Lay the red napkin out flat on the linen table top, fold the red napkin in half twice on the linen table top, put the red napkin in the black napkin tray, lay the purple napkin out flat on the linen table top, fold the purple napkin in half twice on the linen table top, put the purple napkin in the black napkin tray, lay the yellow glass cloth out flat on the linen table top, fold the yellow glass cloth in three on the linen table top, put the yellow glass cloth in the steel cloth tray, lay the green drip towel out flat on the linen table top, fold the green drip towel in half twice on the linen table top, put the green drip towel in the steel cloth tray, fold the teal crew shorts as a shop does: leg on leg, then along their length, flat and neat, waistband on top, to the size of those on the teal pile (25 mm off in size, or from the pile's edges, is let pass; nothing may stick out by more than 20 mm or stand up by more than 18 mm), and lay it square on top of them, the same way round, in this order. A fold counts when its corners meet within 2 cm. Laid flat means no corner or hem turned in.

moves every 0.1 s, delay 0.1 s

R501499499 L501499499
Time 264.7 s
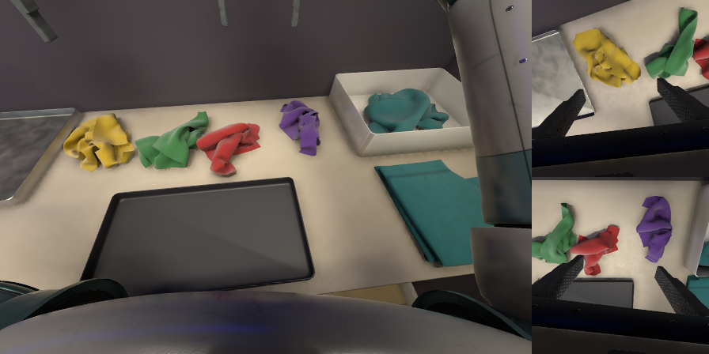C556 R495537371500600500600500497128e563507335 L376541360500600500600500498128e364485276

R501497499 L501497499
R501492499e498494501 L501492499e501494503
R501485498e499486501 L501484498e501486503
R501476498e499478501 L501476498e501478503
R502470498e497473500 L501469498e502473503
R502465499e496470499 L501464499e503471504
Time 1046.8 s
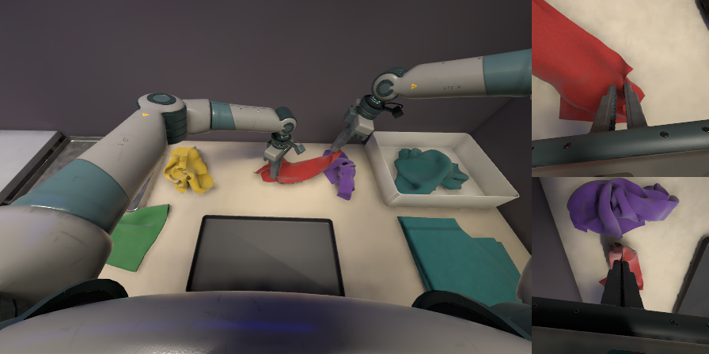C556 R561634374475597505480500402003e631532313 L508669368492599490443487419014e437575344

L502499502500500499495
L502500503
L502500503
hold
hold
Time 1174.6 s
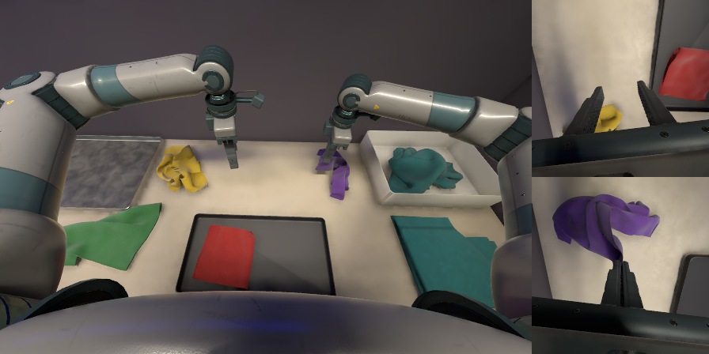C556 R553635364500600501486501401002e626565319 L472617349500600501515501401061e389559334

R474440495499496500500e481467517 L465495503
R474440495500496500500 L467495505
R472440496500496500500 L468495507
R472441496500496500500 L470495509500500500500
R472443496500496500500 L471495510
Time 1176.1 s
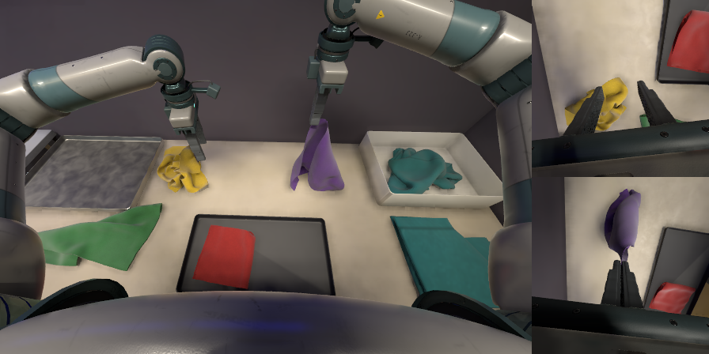C556 R533592362500600501497501400002e610542330 L448615355500600500515500401061e371558321

hold
hold
hold
hold
hold
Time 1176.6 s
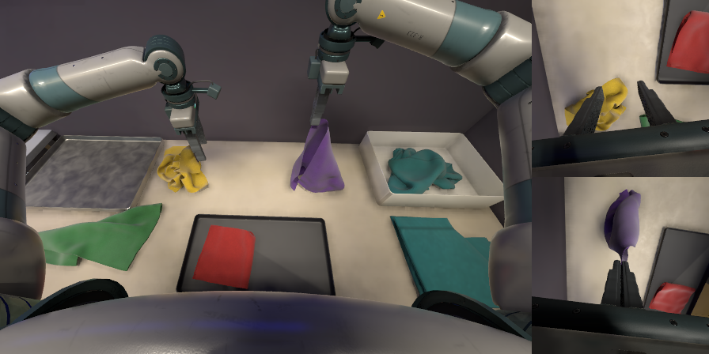C556 R533592362500600501497501400002e611542330 L448615354500600500515500401061e371558321

hold
hold
hold
R506500500500500501500 L509502499500497500500
R513501501500500502500 L518505498500493500500
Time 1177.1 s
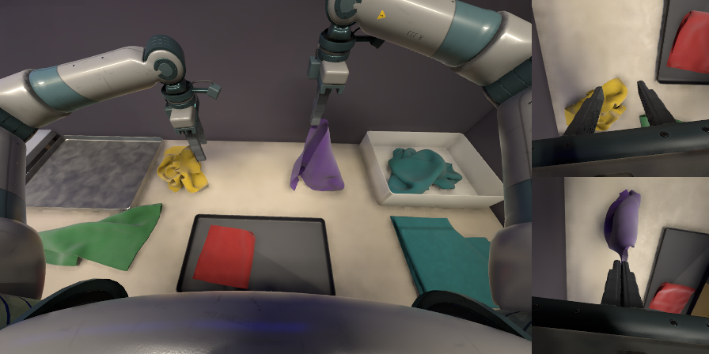C556 R533592362500600501497501400002e611542330 L448615354500600500515500401061e371558321

R523504502500500504500 L532511498500488500500
R531506503500500506500 L542514497500485500500
R536509504500500508500 L549517497500482500500
R537511504500500508500 L551518496500481500500e542512525
R537514505500500508500 L552519497500481500500
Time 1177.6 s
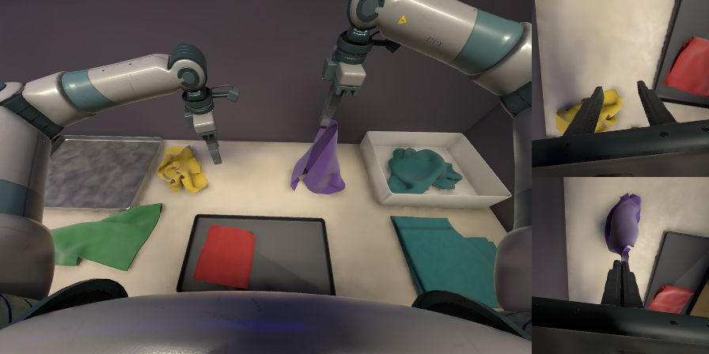C556 R542594363494600500497500400002e620545324 L461619354500600500530500405061e381561328

R536516505501500508500 L551519498500481500500
R536519506501500508500 L551519499501480500500
R535523505501500508500 L551518499501480499500
R536527505501500507500 L551519500501480499500
R536529504501500508500 L549521500500480499500
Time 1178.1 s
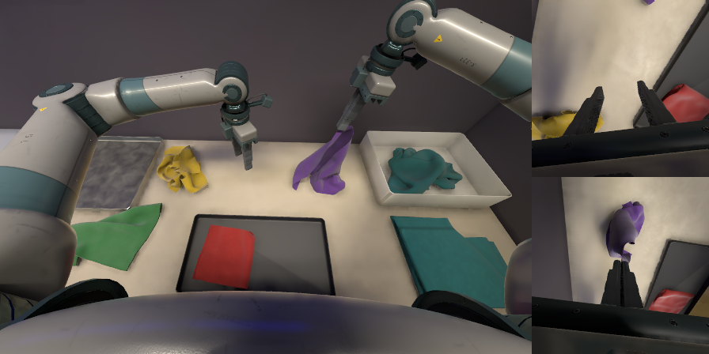C556 R558602366481598501497500400002e636555311 L484628354499600500558500419061e403568339

R535532503501500507500e523518472 L548524501500480500500
R534535502500500507500 L546525501500481500500
R532538501500500507500 L543526501501482499500
R530539501500501507500 L538527500501484499500
R525535500501500505500 L530524500501486499500
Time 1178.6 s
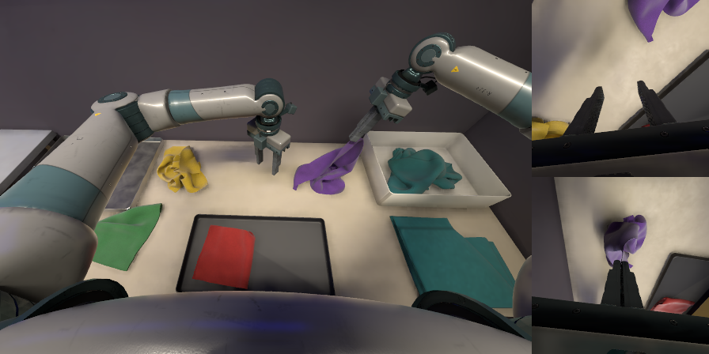C556 R573617368470595501497500400002e645563299 L503639355499600500578500438061e421576342

R519528500501500504500 L522519500501490500500
R511517499 L512511500501494499500
Le506501501
L501501499500499499500
hold
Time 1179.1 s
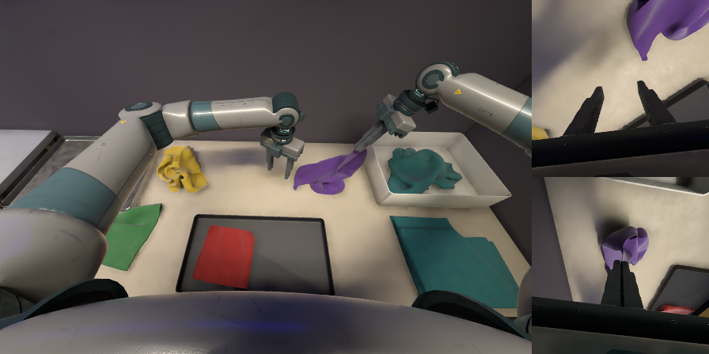C556 R579626368465594501497500400002e647566295 L510645355500600500585500447061e426579342

hold
hold
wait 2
R498498499 L498498499
hold
L498499499
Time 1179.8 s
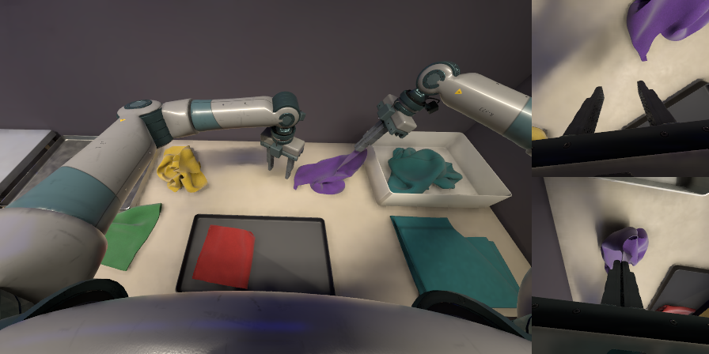C556 R579626368466594501497500400002e647566295 L510645355500600500585500447061e426578342

R498499499 L498499499
hold
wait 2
L500499499500503500503
L501499498500508500497
L503499498500514500500
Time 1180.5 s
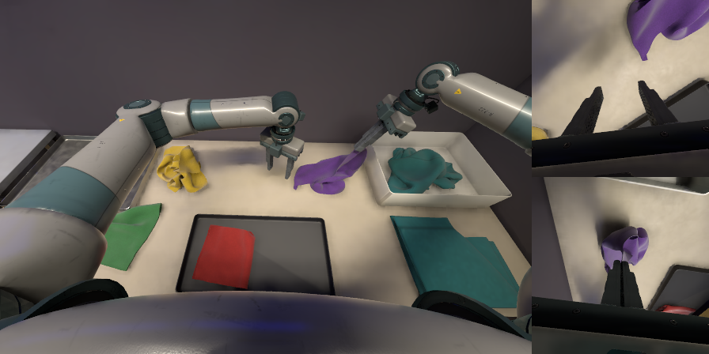C556 R579626368466594501497500400002e647566295 L510644355500600500584500446063e426578342

L504499497500519500500
L504500497500521500500
L505500497500522500497
L505501498500523500507
L505501498501523500500
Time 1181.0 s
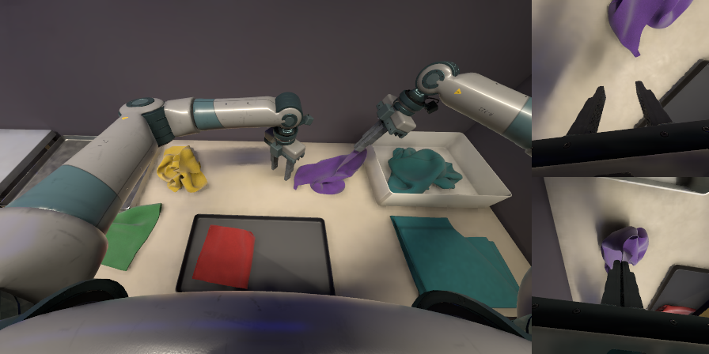C556 R579626368466594501497500400002e647566295 L512645355500600500566500425055e428577343

L506502498501523500500
L506502497500523500497
L506502497500523500507
L506502498500523500500
L507503498500523499500
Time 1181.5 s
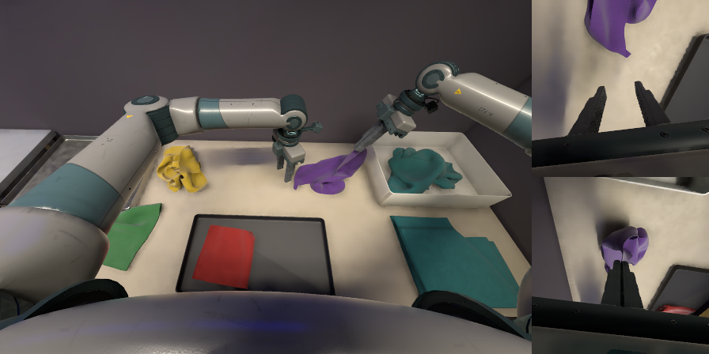C556 R579626368466594501497500400002e647566295 L515646354499600500538500408052e431576343

L507503498500523499500
L508503498500522500500
L508503499501522500497
L509503499501523500500e511496502
Re499498502 L509504499501523500500
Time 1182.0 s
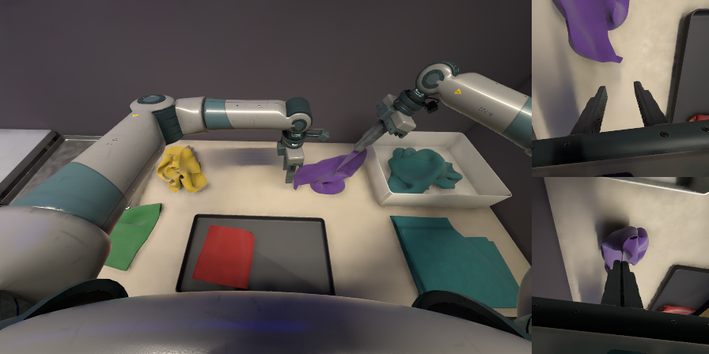C556 R579626368466594501497500400002e647566295 L519648354500600500503500400049e435576344

L509505499500523500500
L510506499500523499500
L509508499500523499500
L510508499501523499503
L510508499501522500500
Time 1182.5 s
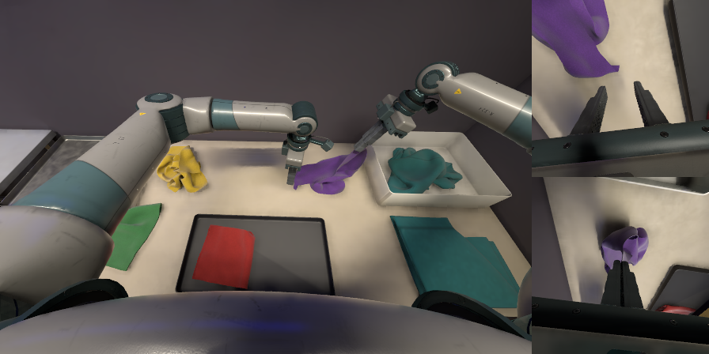C556 R579626368466594501497500400002e647565295 L523650354500600500473500404049e438575344

L511509499501522500494
L511509499501523500500
L511509499501522499500
L510508499501519499500
L508506499500515499500
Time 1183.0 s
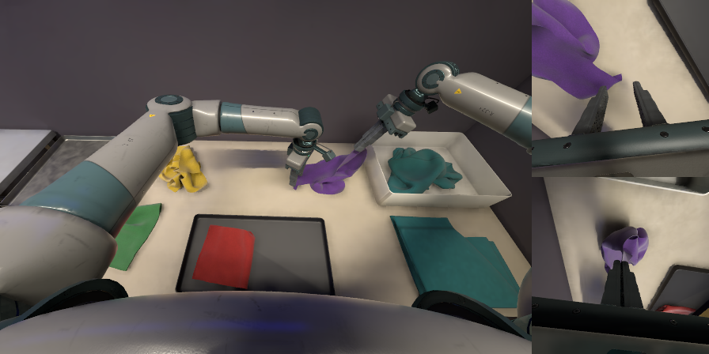C556 R579626368466594501497500400002e647565295 L528654354501600501444502417046e443576344

L504504499500509500500
hold
L500500499
hold
hold
R496490498500501499500 L493493499500498500500
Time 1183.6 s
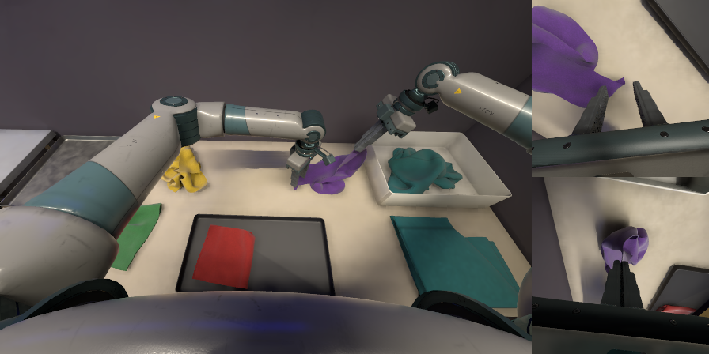C556 R579626368466594501497500400002e647565295 L529656354501600501436501423046e445577343

R493480497499502497500 L485487499500495500505
R488466496499503494500 L474477498500491500500
R485456494498504492500 L465471497500488500500
R482450494498505491500 L461467496499486500500e464481503
R481448494498506491500 L461468496498484500500
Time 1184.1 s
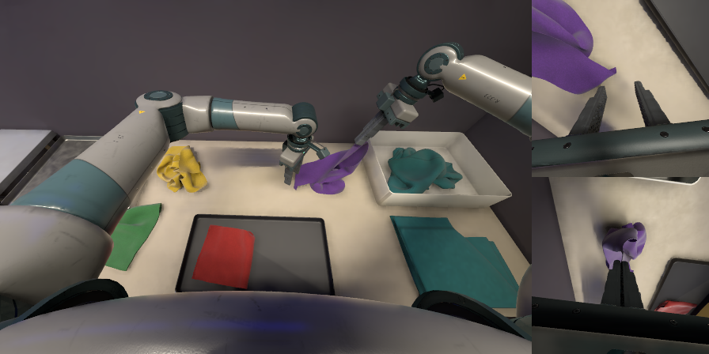C556 R575615367472596502493500400002e646561298 L521649353501600502444502417051e438574344

R482452494498508492500 L465471495497484496500
R482457495498510493500 L471476495497484491503
R483462495497511495500 L475479494496485486500
R483465496497512496500 L477481494496485484500
R484467496498512496500 L479482495496486483500
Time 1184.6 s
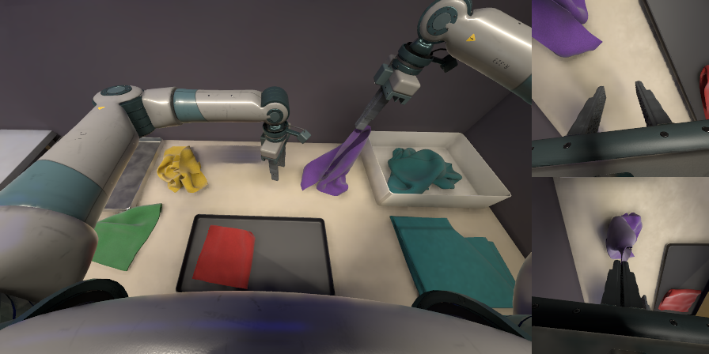C556 R568598365482598501480498402002e640552306 L509639352511599499464503407054e419570343

R484469496498512496500 L481483495496486482503
R485470496498512496500 L483485495496486482500
R485471497498513496500 L484486494496485482500
R486471498498513496500e483478514 L485487495496485483500
R486472497498513496500 L486487495496486483503e455514473
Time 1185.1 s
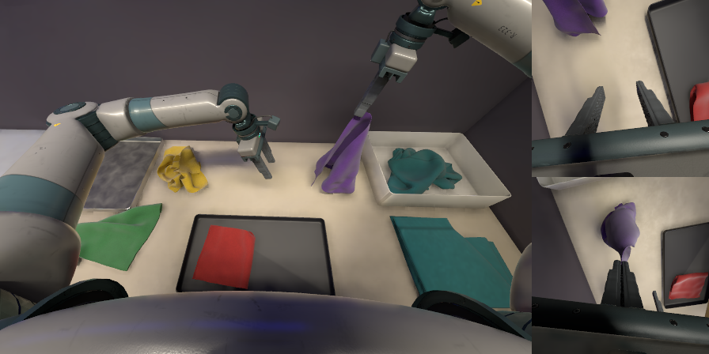C556 R563585364487599501463496407002e635545312 L502633350536593499486504401057e396575335

R487472497498512496500e484472510 L489488495496486482500
R487471497499513496500e484468508 L491488496497486482500
R488470496499515496500 L492491496498487481500
R488469497499517497500e485467505 L493490497500488480505
R489469497499519497500 L494490498502489480500
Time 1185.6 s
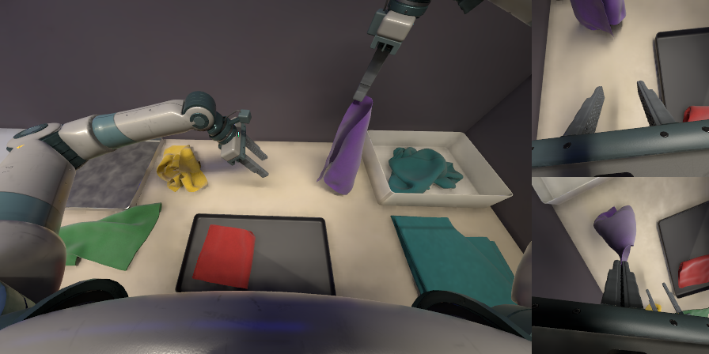C556 R557571363494600501443497418002e628529316 L498627349560579506508501400065e376582320

R489469497499520498500e485465502 L495490498503490480500
R490469497499520497500e485463499 L495491498504490479500
R490468497499520498500e484460497 L496491498504490479504
R491468497499520497500 L496491499504490479500
R491469498500520497500 L497491499504490480500
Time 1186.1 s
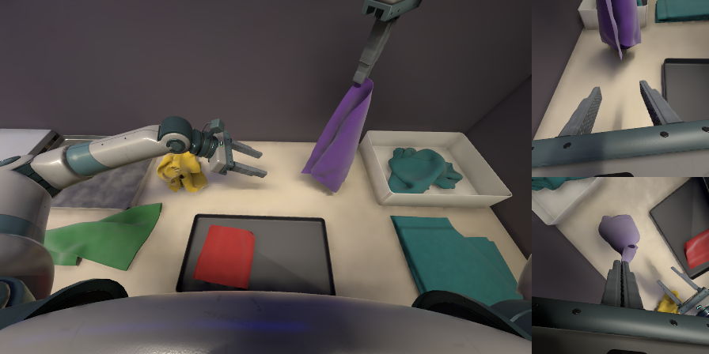C556 R553561363497600501424498435002e623517316 L496624348577561518521501402069e366589307

R493473498500517498500e484475499 L498493499504492483500
R495479498500514498500 L499495499503493486500
R498486498500509499500 L500497499502496491500
L501498499501498495504
hold
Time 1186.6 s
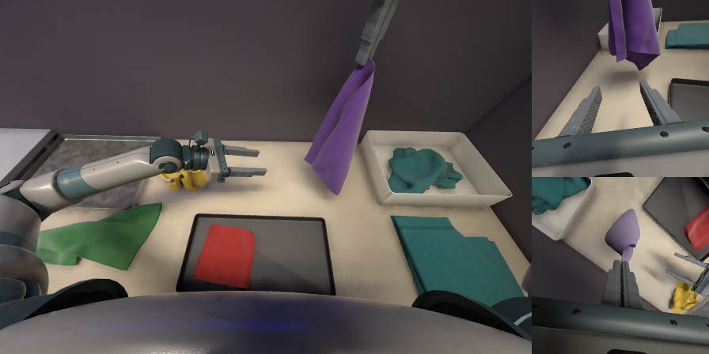C556 R551551363500600501412500452002e618507315 L495621349586543528531500405069e360596295

hold
hold
L500499499500500500504
L500499498500500500504
hold
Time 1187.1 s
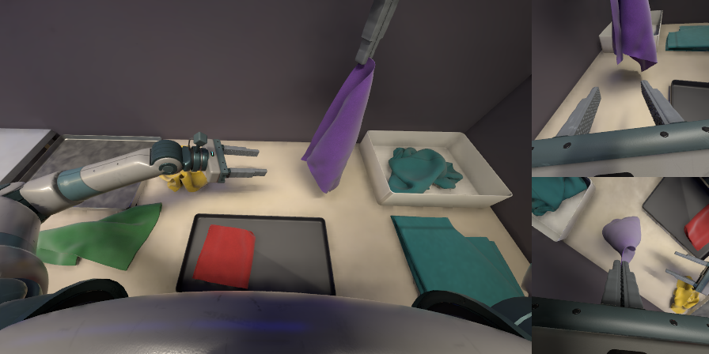C556 R551551363500600500412500453002e618506314 L495621349586542528531500405073e360597294

hold
hold
hold
L500499499500500501503
hold
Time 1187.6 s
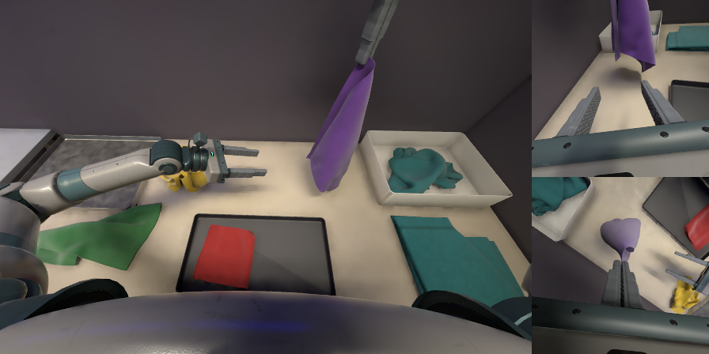C556 R551551363500600501412500453002e618506314 L495622349586542528531500405073e360597294

R501500499 L501499499500500500495
L501499499
hold
hold
R501499498
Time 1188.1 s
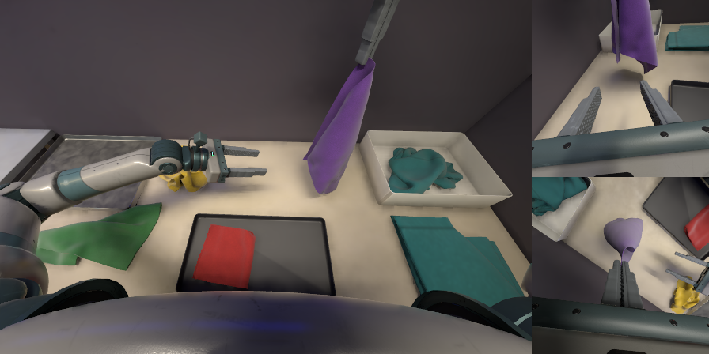C556 R551551363500600500412500453002e618506314 L495621349586542528531500405070e360597295

hold
hold
hold
hold
hold
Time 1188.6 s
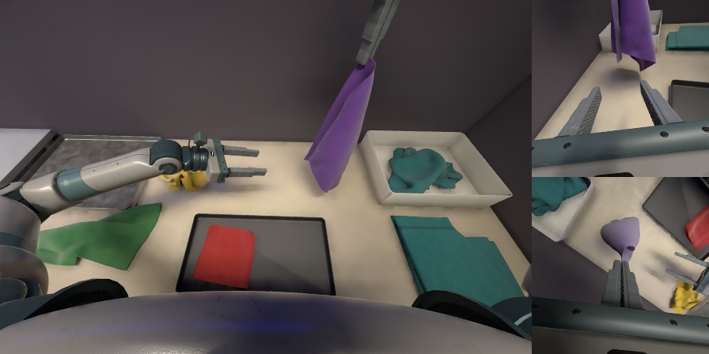C556 R551551363500600500412500453002e618506314 L495621349586542528531500405070e360597295

hold
hold
hold
hold
hold
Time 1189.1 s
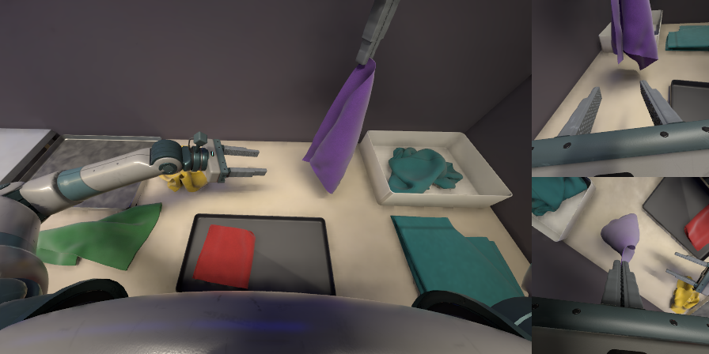C556 R551551363500600500412500453002e618506314 L495621349586542528531500405070e360597295

hold
hold
hold
hold
hold
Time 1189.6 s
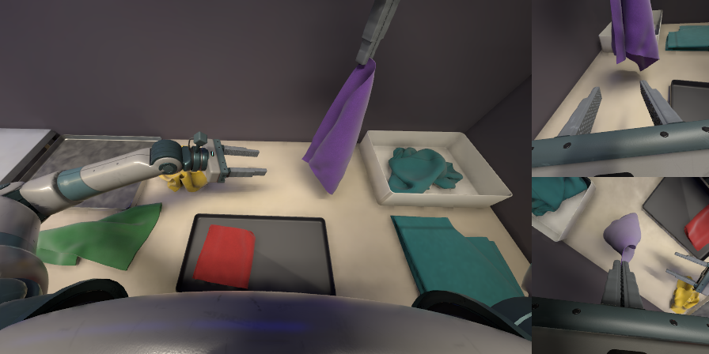C556 R551551363500600500412500453002e618506314 L495621349586542528531500405070e360597295

hold
hold
hold
hold
hold
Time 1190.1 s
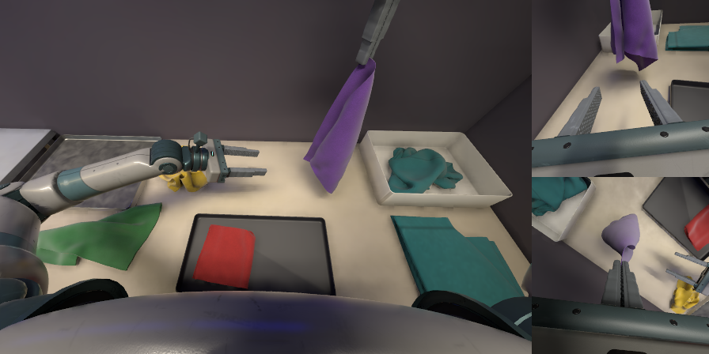C556 R551551363500600500412500453002e618506314 L495621349586542528531500405070e360597295

hold
hold
hold
hold
hold
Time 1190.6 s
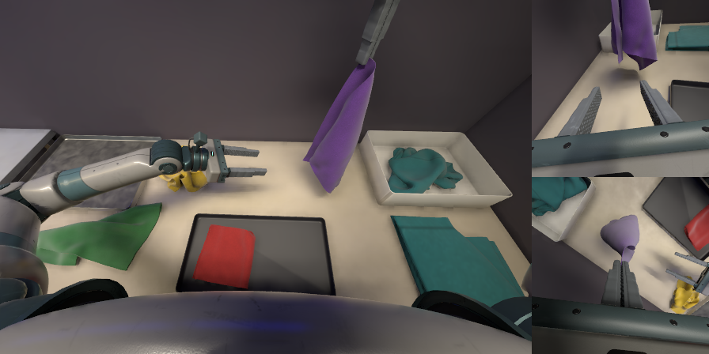C556 R551551363500600500412500453002e618506314 L495621349586542528531500405070e360597295

hold
hold
hold
hold
hold
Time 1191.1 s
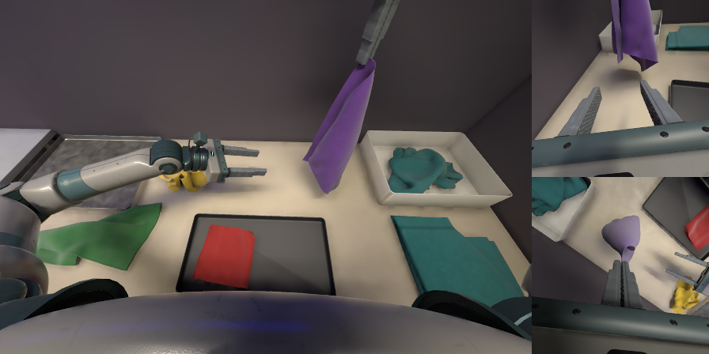C556 R551551363500600500412500453002e618506314 L495621349586542528531500405070e360597295

hold
hold
hold
hold
hold
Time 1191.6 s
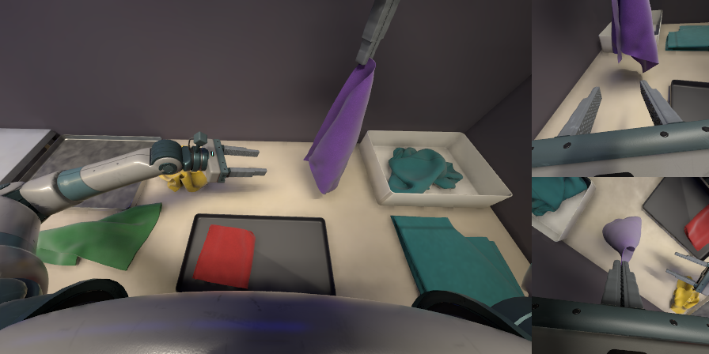C556 R551551363500600500412500453002e618506314 L495621349586542528531500405070e360597295

hold
hold
hold
hold
hold
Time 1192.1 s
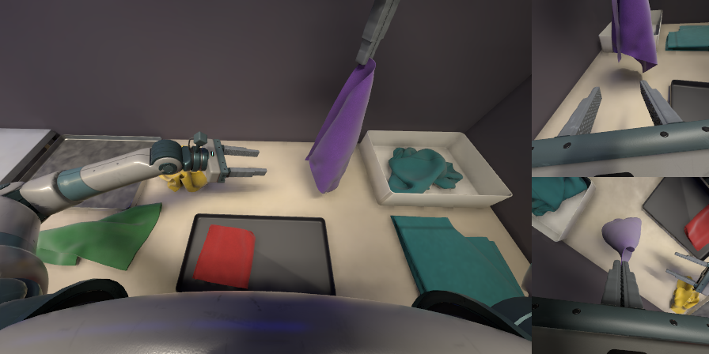C556 R551551363500600500412500453002e618506314 L495621349586542528531500405070e360597295

hold
hold
hold
hold
hold
hold
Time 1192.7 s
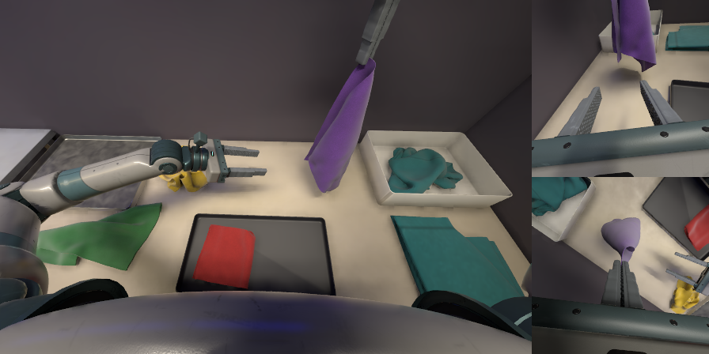C556 R551551363500600500412500453002e618506314 L495621349586542528531500405070e360597295

hold
hold
hold
hold
hold
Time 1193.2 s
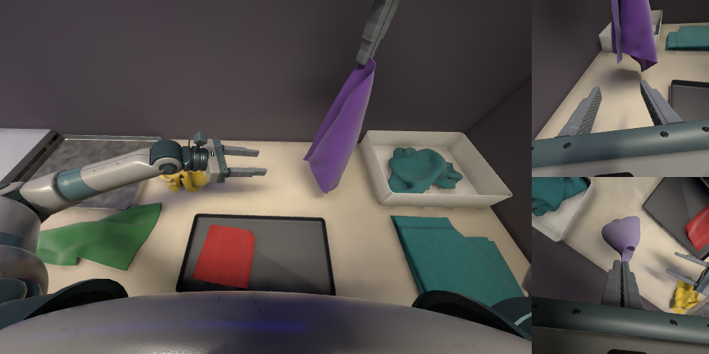C556 R551551363500600500412500453002e618506314 L495621349586542528531500405070e360597295

hold
hold
hold
hold
hold
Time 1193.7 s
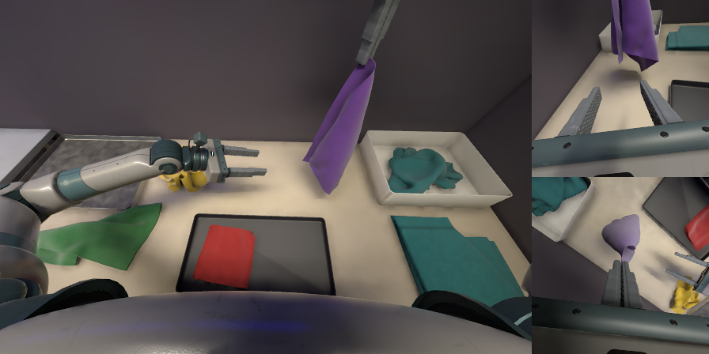C556 R551551363500600500412500453002e618506314 L495621349586542528531500405070e360597295

hold
hold
hold
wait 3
L507502504501503498496
L514504509501506496486
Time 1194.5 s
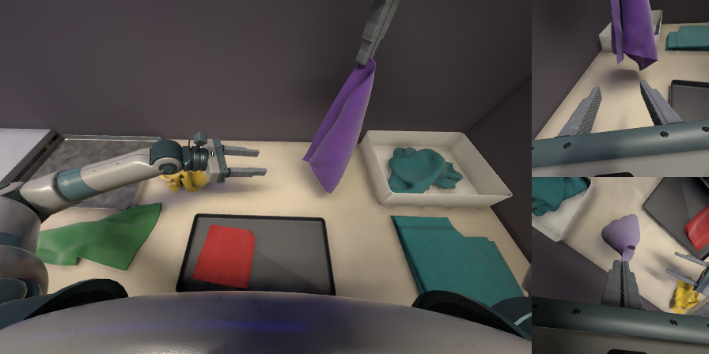C556 R551551363500600500412500453002e618506314 L495621349586542528531500405070e360597295

L522507515502510493500
L527508519502511492500e524506524
L531509521502513491491e533524519
L535509519502514489500
L538508515502515488495
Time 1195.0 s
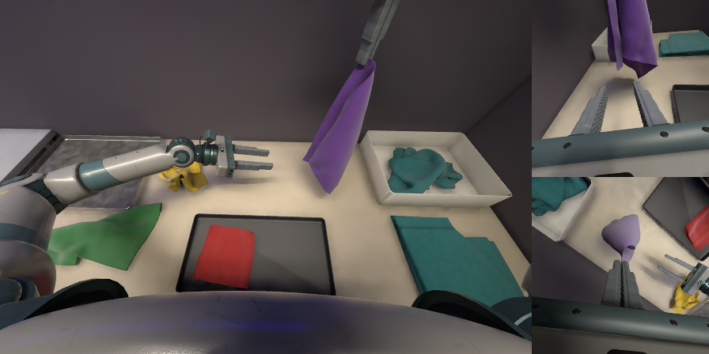C556 R551552363500600500412500453002e618506314 L503625355592534518519499402047e367599302

L540506511502513489500
L541505508502510491495
L542505506501508493500e547526514
L540506503500506495500
L536505501500504497500
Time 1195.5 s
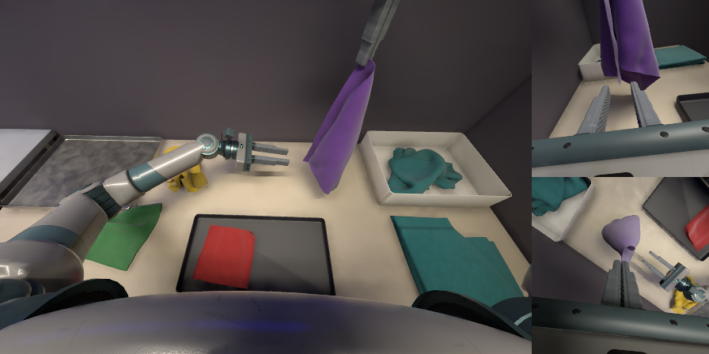C556 R551552362500600501412500453002e618507314 L520629360598520501501500400037e387616307

L532504499
L530504498
L527503498
L522502498
L516501499
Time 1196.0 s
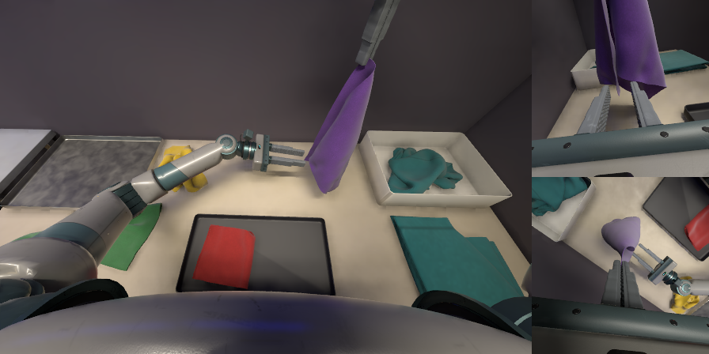C556 R551552362500600501412500453002e618506314 L533631361598518497497500400037e399620311

Le508500504
L504500499
hold
hold
hold
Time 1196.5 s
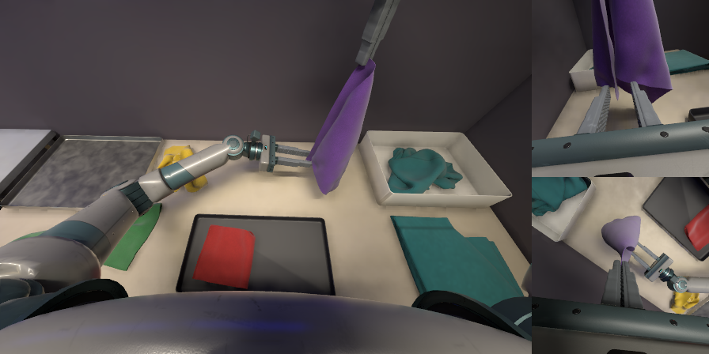C556 R551552362500600501412500453002e618506314 L538631361598518497497500400037e402620312

hold
hold
hold
hold
hold
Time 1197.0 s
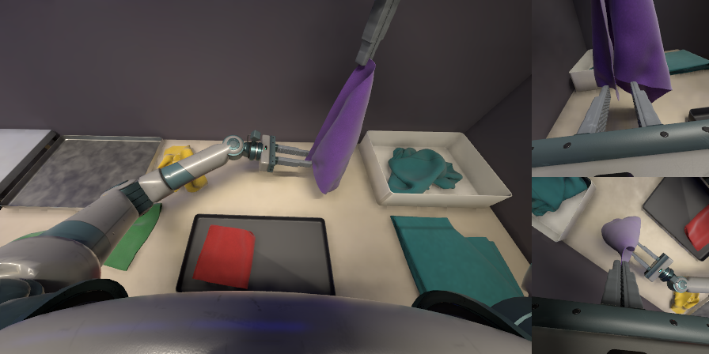C556 R551552362500600500412500453002e618506314 L538631361598518497497500400037e402620312

hold
hold
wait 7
L503500500500500500494
L507501501500500500489
L510502502
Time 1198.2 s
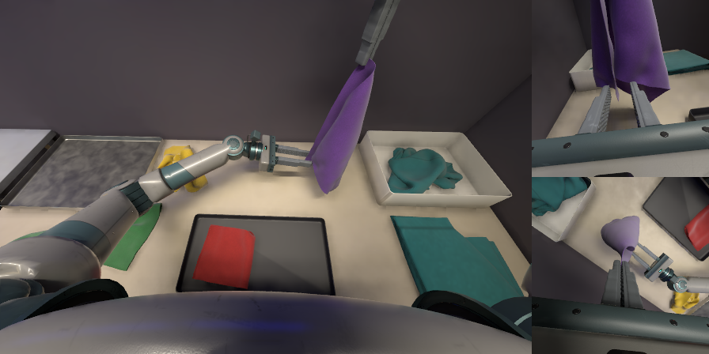C556 R551552362500600501412500453002e618506314 L538632361598518497497500400026e403621313

L510502502
hold
hold
hold
L500499499
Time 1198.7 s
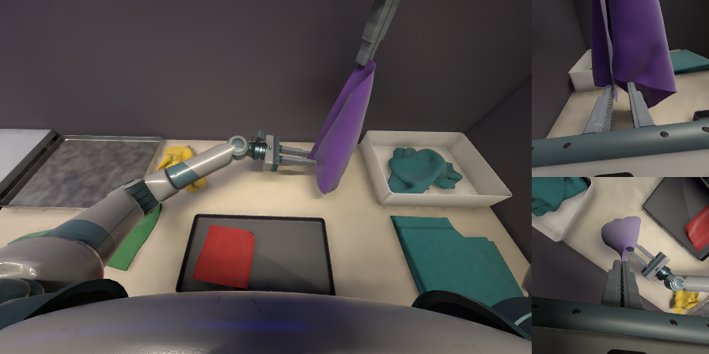C556 R551552362500600500412500453002e618506314 L541632362598518497497500400026e406621313

hold
hold
hold
hold
L499499499500500499487
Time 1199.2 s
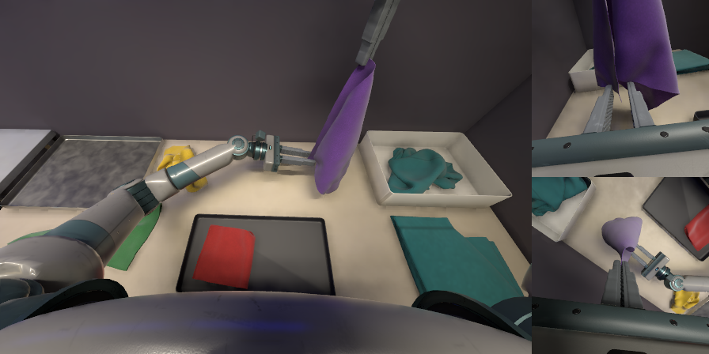C556 R551552362500600500412500453002e618506314 L541633362598518497497500400026e406621313

hold
hold
hold
L500499499
L500499499500500500487
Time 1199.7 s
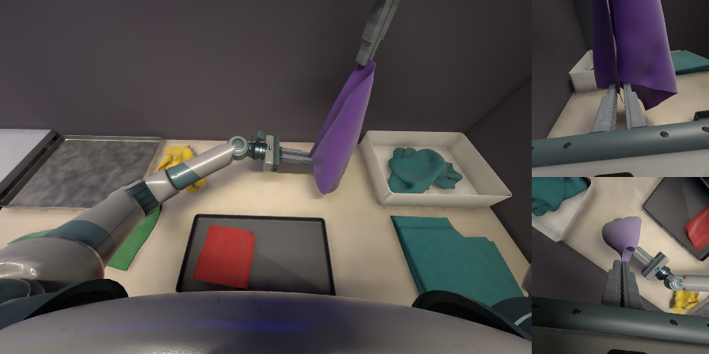C556 R551552362500600500412500453002e618506314 L541632362598517497497500400013e406622313

hold
hold
hold
hold
hold
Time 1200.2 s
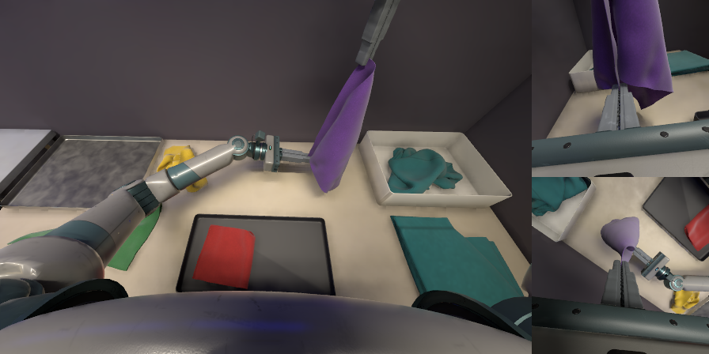C556 R551552362500600500412500453002e618506314 L541632362598517497497500400002e406622313

hold
hold
hold
hold
hold
